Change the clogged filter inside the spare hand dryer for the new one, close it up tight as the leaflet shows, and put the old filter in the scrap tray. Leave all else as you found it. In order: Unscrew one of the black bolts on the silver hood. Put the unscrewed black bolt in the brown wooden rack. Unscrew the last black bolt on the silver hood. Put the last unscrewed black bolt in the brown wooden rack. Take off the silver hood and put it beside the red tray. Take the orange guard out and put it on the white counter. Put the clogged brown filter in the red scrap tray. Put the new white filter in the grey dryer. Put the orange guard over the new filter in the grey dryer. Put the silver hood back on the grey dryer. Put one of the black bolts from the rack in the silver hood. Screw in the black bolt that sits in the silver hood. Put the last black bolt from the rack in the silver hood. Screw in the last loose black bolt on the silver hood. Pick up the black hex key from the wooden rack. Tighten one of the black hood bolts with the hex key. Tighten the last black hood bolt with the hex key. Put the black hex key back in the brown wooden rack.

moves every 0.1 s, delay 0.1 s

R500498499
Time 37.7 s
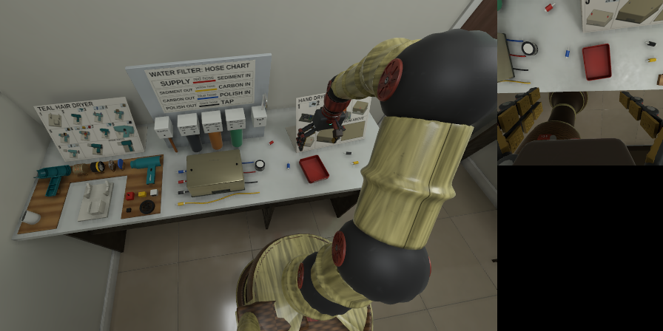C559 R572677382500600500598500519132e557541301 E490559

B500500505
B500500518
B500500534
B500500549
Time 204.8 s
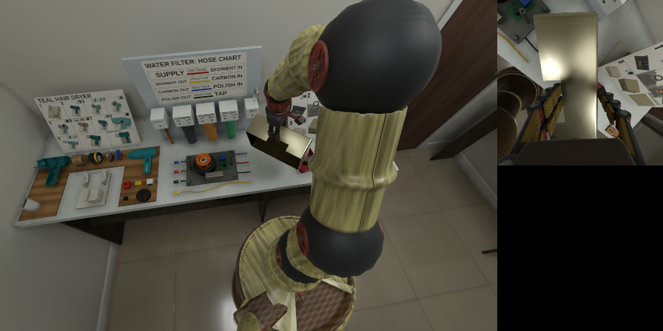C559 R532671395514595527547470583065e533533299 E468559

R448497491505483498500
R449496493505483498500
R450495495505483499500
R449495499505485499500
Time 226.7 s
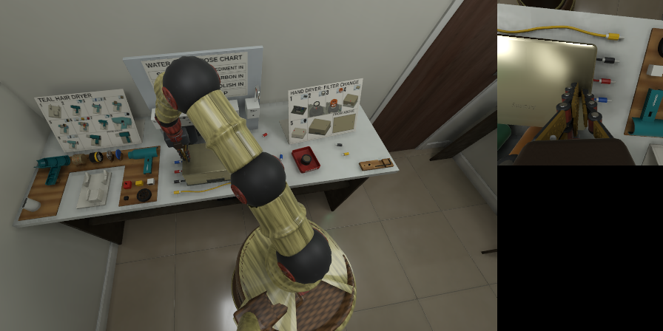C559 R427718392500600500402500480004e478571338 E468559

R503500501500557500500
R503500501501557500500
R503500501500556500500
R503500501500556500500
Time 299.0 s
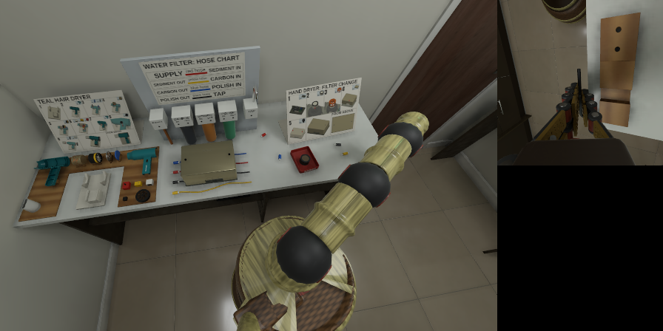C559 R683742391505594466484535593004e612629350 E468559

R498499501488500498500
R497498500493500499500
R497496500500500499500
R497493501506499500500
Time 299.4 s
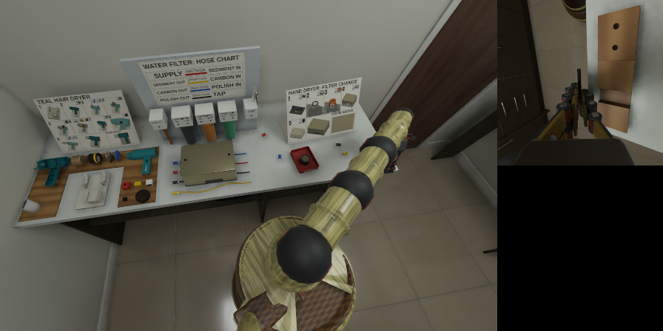C559 R683743392508585447486553584004e610650353 E468559

R496490502511499501500
R496491503514499502500
R498491503515500503500e504473488
R499492503514500503500
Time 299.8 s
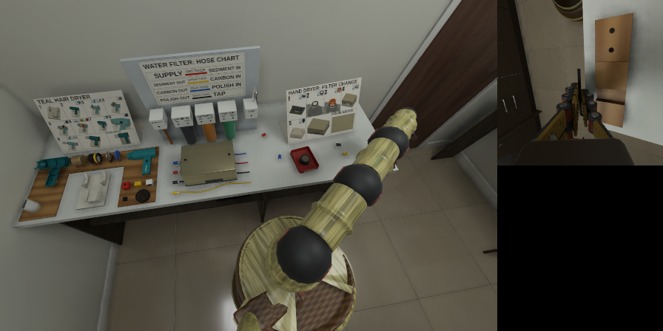C559 R682741394507591459485542589004e611633352 E468559

R499493504514500502500
R499493505515500502500
R498494505515500502500
R498495504514500502500
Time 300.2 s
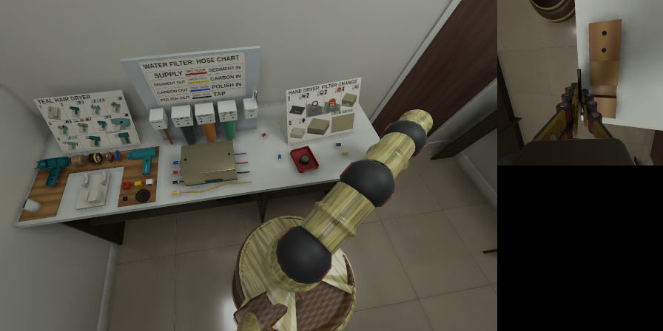C559 R682739396504597478484522596004e612621346 E468559

R499496502512500502500
R500496501511500502500
R500493499508500502500
R499489498
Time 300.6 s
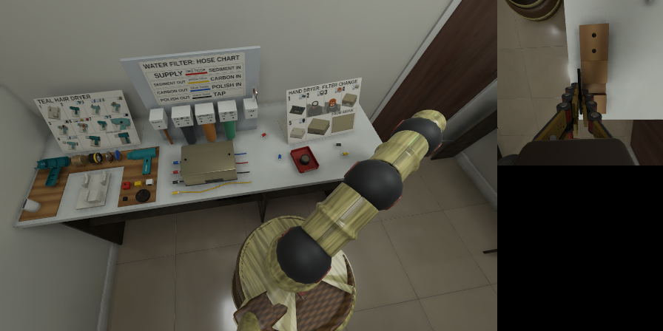C559 R681738398501600496484504599004e613613340 E468559

R500483497
R500480496
R500482496
R500487496
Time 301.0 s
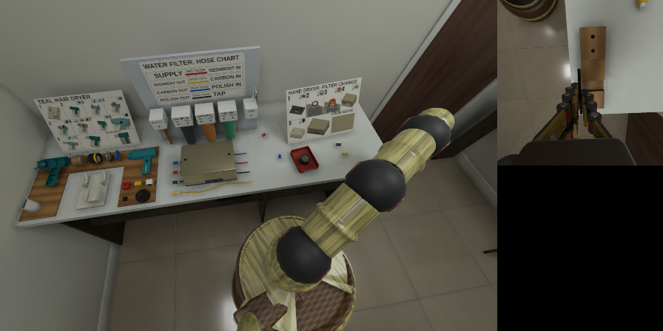C559 R681733398500600499483501599004e612608338 E468559

hold
R500497498501500500500
hold
hold
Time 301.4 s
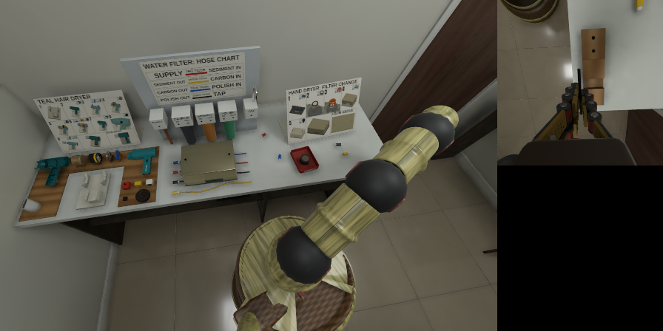C559 R682730397500600499483501599004e612606338 E468559

R499493498
R498486498
R496477497500499500500
R492470496
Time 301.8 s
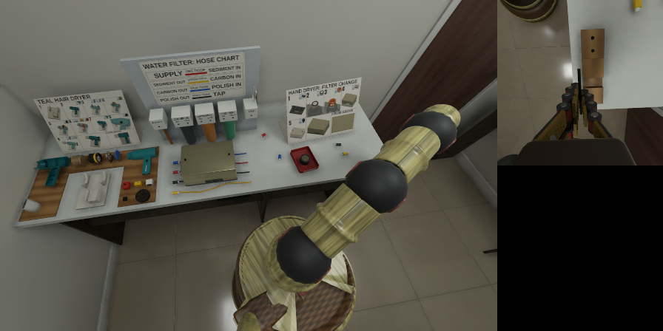C559 R681727397500600500483500599004e612603337 E468559

R484462496500497500500
R474460496499496501500
R462462497499494501500
R452468497499493501500
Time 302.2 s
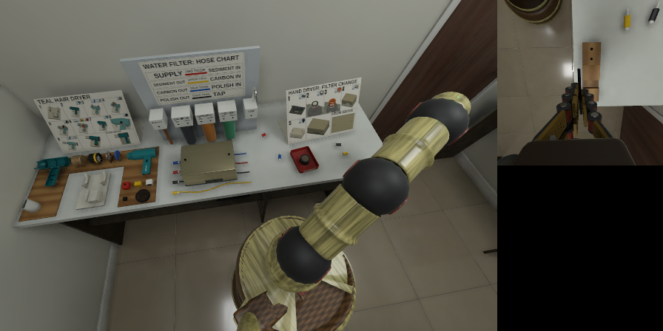C559 R675713396500600500480500598004e606590334 E468559

R444476497500492501500
R439484497500491501500
R436492495499490501500
R435496493499490501500
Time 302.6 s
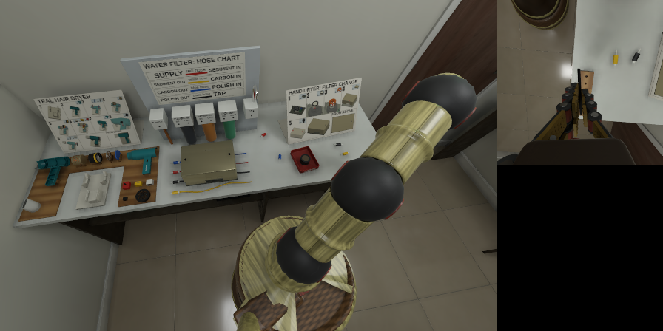C559 R653703395501600500468500595004e592573331 E468559

R434498494500490501500
R434498496500490501500
R433498497500490501500
R433498498500490501500
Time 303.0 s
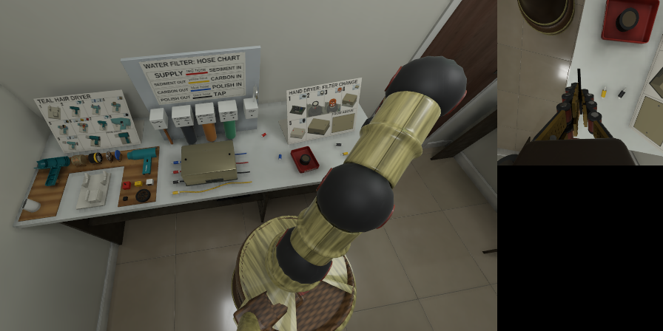C559 R625702393501600500454501589004e577563328 E468559

R434499498500490501500
R435499496499490502500
R435499496499490502500
R435499497500489501500
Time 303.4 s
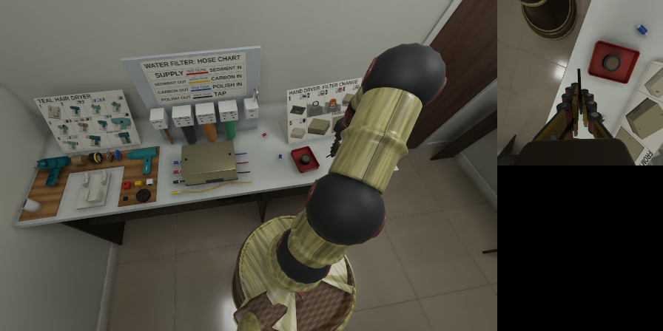C559 R597702392501600499442501581004e563557326 E468559

R435499496500489501500
R435498496500490501500
R435498496500490502500
R434498496500490502500
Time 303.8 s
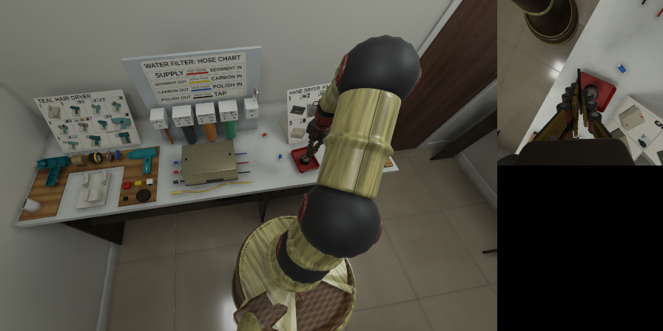C559 R570702391501600499430501571004e551553323 E468559

R434499496500490501500
R434500495500490501500
R434500495500490502500
R435498495500490502500
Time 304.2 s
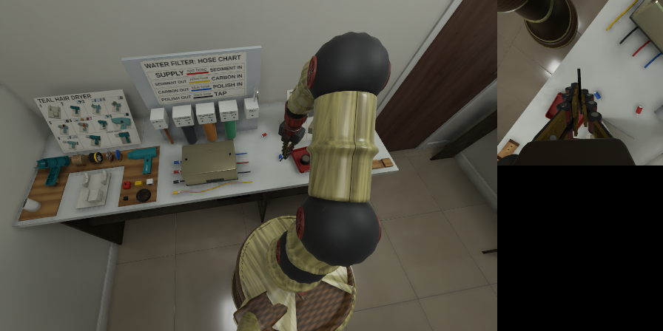C559 R542702389502600499420502560004e539551321 E468559

R435498495500490501500
R435499495500490501500
R434500496500490502500
R433499497500490502500
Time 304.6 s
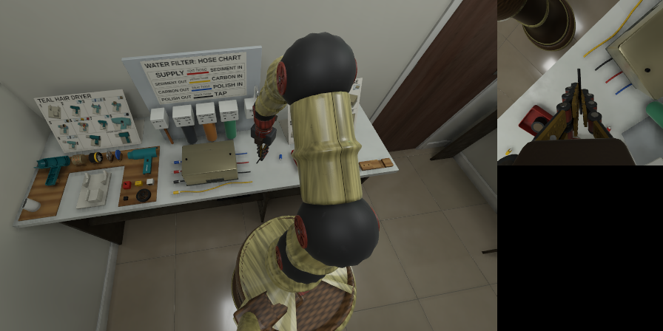C559 R518702387502600499413502549004e527551321 E468559

R433499496500490502500
R432499495500490502500
R433499495500490502500
R434498496500490501500
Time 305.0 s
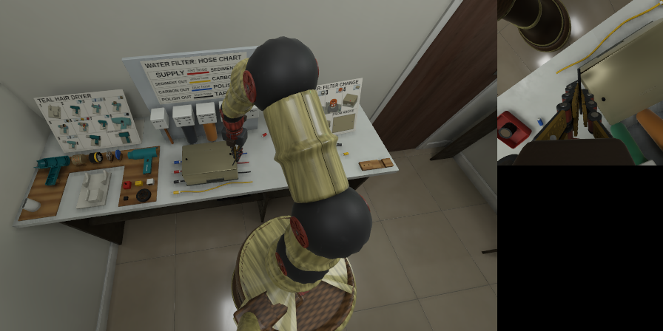C559 R486703385501600500406501534004e515553321 E468559

R435498497500490501500
R437498497500490501500
R439498497500490502500
R441498496500491502500
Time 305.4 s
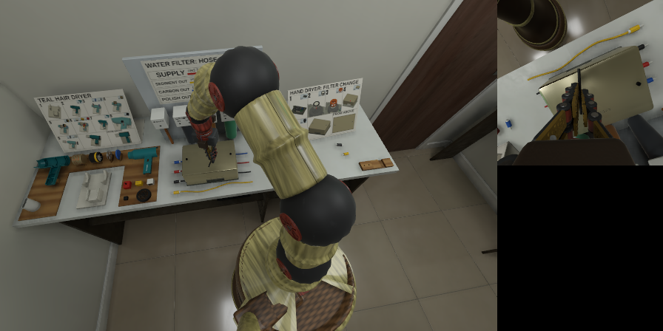C559 R458702383502600500402502520004e502557322 E468559

R449499496500492502500
R458499497500493501500
R470499499500495501500
R481499500500497501500
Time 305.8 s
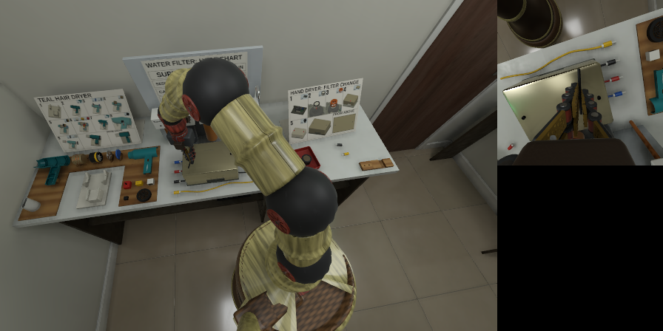C559 R437702381501600500400501508004e491562323 E468559

R493499500
hold
hold
hold
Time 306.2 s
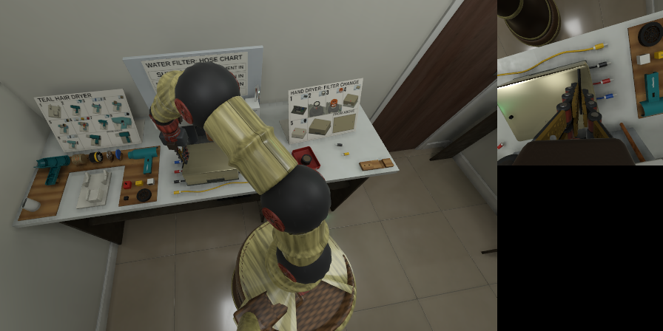C559 R431703381501600500400501505004e488564323 E468559

hold
hold
hold
R503499500
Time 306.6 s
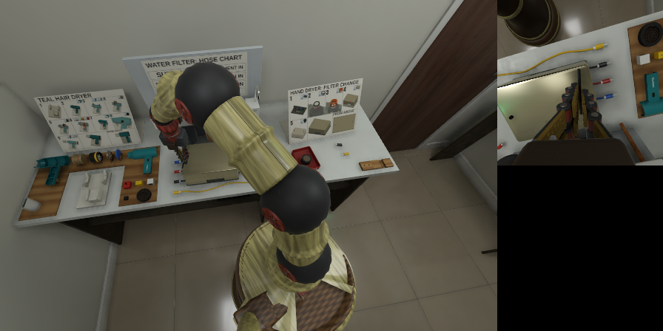C559 R431703381501600500400501505004e488564323 E468559

Re501507500
hold
hold
hold
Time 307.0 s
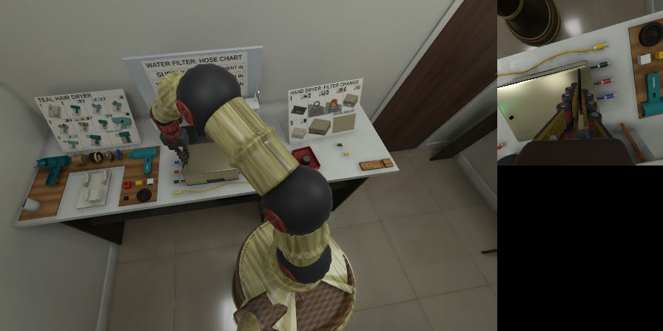C559 R432703381501600500400501505004e489564323 E468559

R499500500
R497502500
R494506501
R493509501
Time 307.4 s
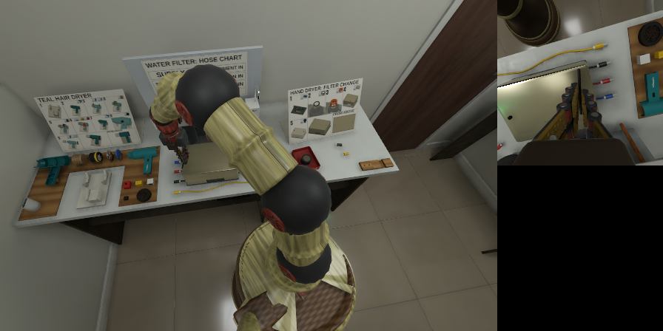C559 R431703381501600500400501505004e488565323 E468559

R494510501
R496508500
R500505499
R502502499
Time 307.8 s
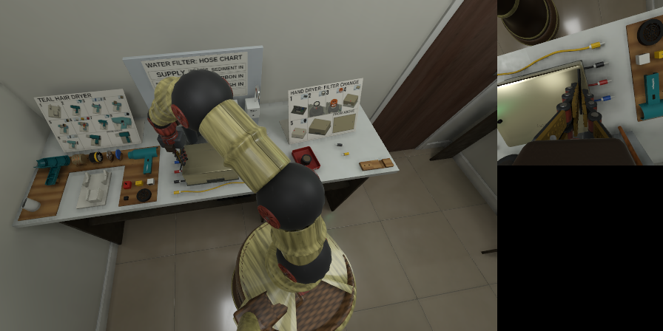C559 R427708381501600499400501505004e485569325 E468559

R502500500
hold
hold
hold
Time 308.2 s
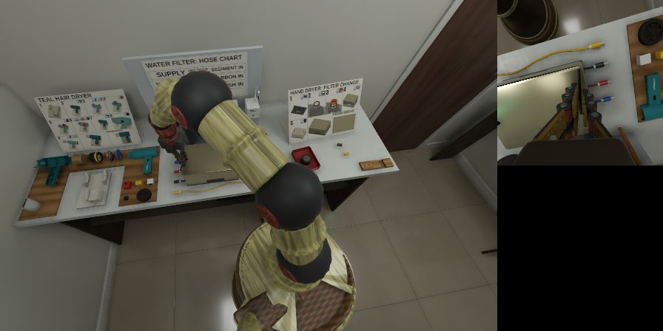C559 R427709381501600500400501505004e484569325 E468559

hold
hold
R502497499
R503497499
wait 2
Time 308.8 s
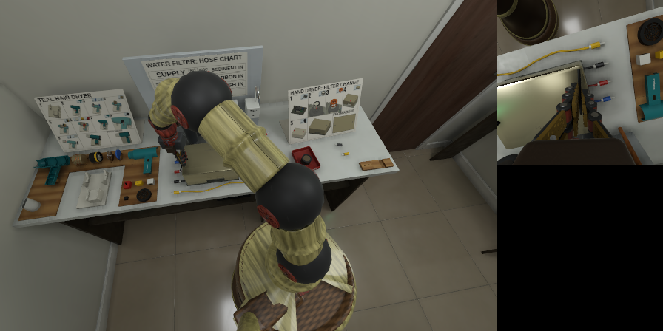C559 R427709381501600500400501505004e485569325 E468559

hold
R501499499
R500500499
R501501500
R502501500
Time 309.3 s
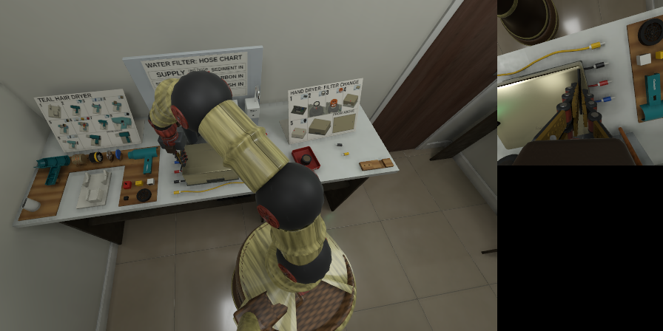C559 R427709381501600500400501505004e484569325 E468559

R502501500
R501501500
R501501500
R501500500
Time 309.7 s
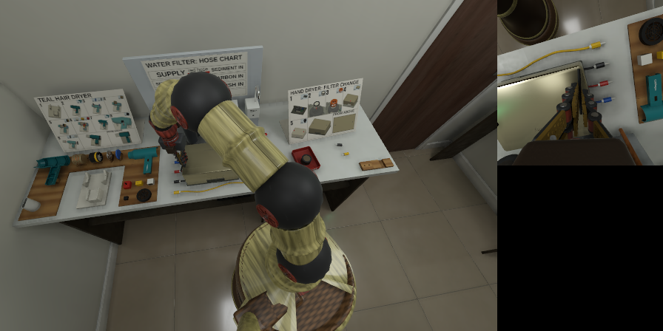C559 R427711381501600499400501505004e484570326 E468559

hold
hold
R499499500500504501500
R498499501500509501500
R496499501500515500500
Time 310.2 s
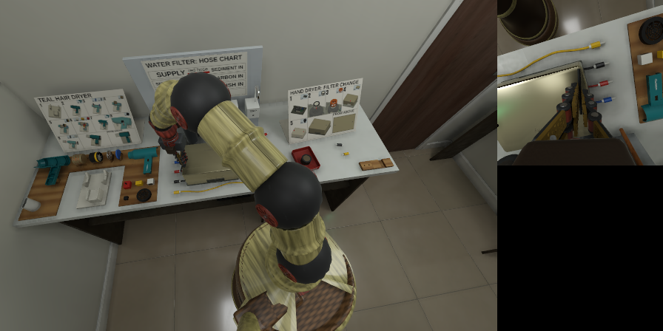C559 R427711382501600500400501507004e483570326 E468559

R494499502500520500500
R493499503500524500500
R493499504501526501500
R493499504501527501500
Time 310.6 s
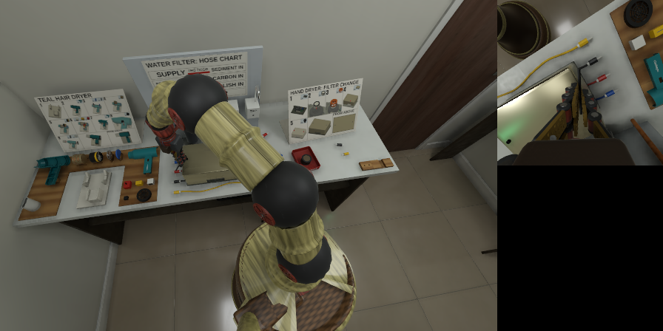C559 R424711382501600499406501535004e482572327 E468559

R494499505500527501500
R495499506500527501500
R495499507501527501500
R496499507501527501500
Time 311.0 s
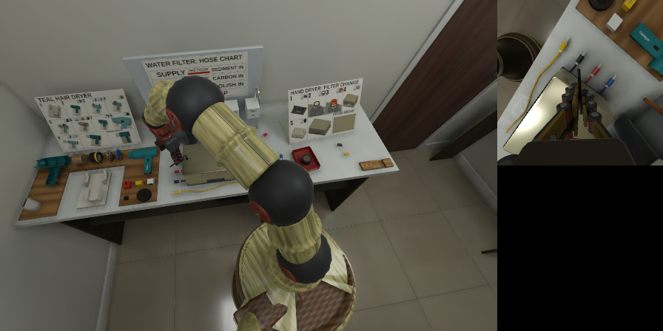C559 R421711384501600499428501569004e480574328 E468559

R497499508500527501500
R498499508500527501500
R499499508500527500500
R500499508501526500500
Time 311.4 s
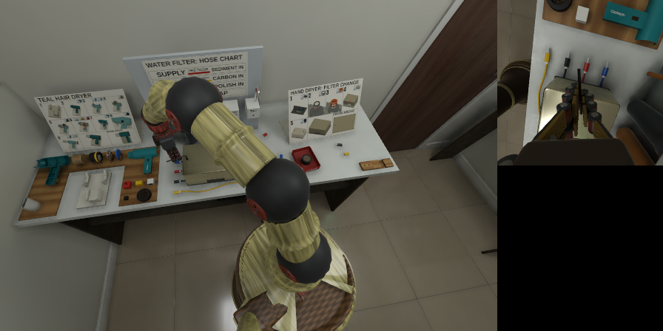C559 R418711388500600499461501592004e479576330 E468559

R501499508501526500500
R502499509500527500500
R503499509500527501500
R504499508500527500500
